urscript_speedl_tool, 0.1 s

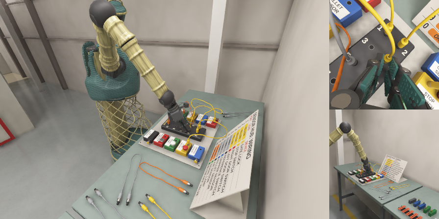R 99 582 725, 47 88 -5, -1 -5 -100, 13. Base. Camera 1510, -3 52 85, 100 5 0

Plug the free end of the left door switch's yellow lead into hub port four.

speedl(in_tool([-0.002, 0.004, 0.007, 0.05, -0.05, -0.07]), a=5)
rq_move(199)
set_base([0.000, 0.000, 0.00])
